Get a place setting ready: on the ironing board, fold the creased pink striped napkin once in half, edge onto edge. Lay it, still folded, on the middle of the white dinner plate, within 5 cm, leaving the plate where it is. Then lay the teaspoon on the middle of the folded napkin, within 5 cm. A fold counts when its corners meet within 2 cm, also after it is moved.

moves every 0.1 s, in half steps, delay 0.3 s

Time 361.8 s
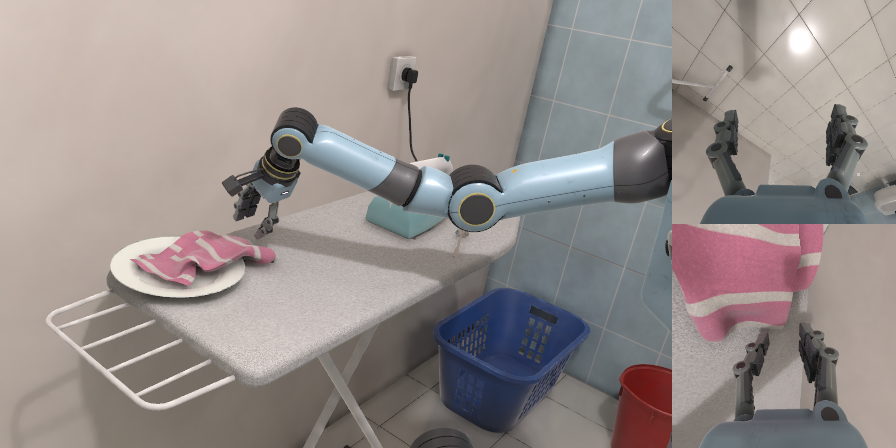C522 R476626536473588539433454558040e569591512 L542673379500600500508500400104e619636384

R496506493
R496508493
R493508492
R495506494
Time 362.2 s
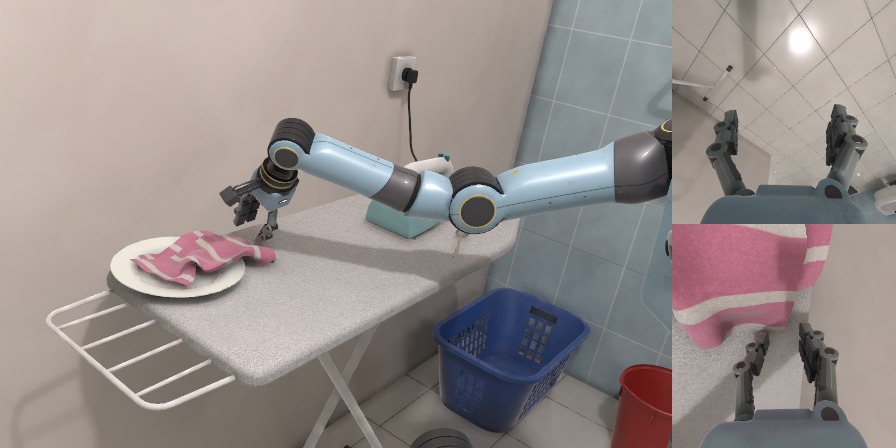C522 R475629535474588541433453558040e568591511 L542673379500600500508500400104e619636384

R493504492
R493502492
R492500491
R494498490
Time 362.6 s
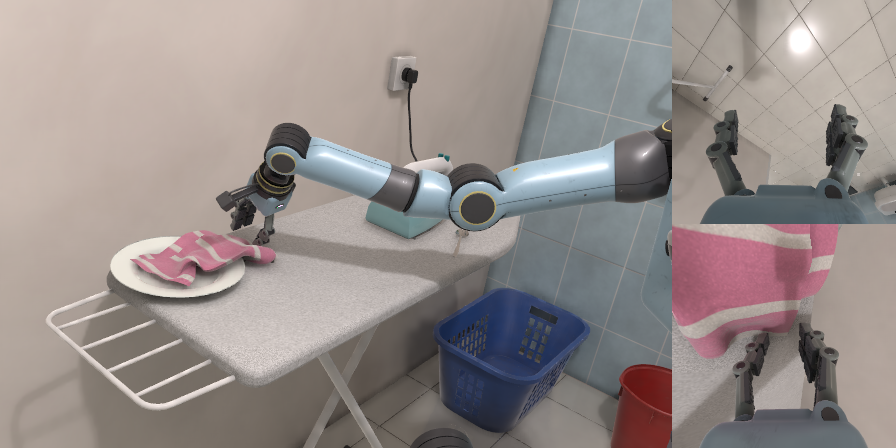C522 R474630534474588541433453558040e568589510 L542673379500600500508500400104e619636384

R494498490
R494498490
R492500491
R492498491
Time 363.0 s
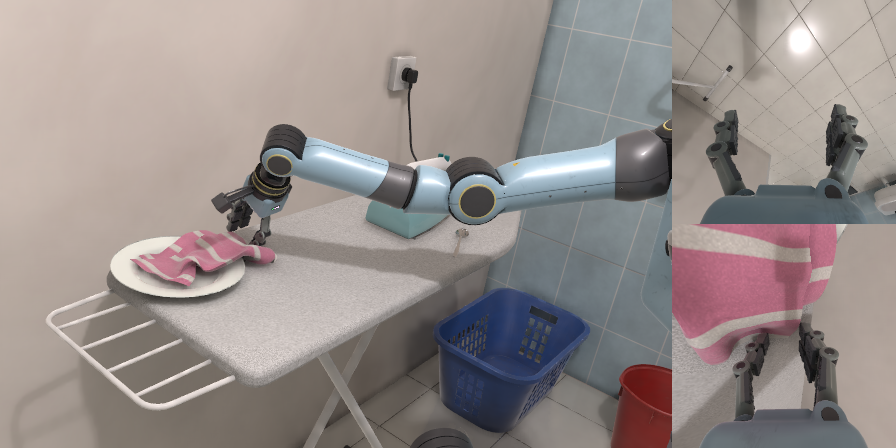C522 R472631532474588541433453558040e567586509 L542673379500600500508500400104e619636384

hold
hold
hold
hold
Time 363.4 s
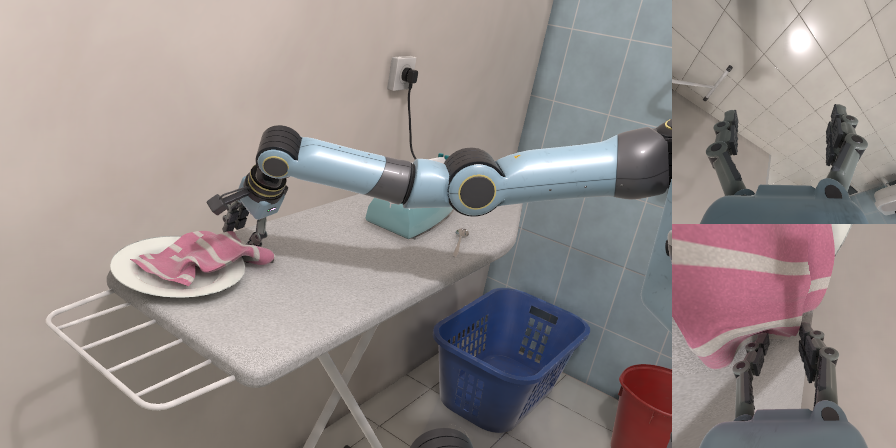C522 R471630530474588541433453558040e565582508 L542673379500600500508500400104e619636384

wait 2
R501500502
R504502505
R509500511
R512500514
R513500515
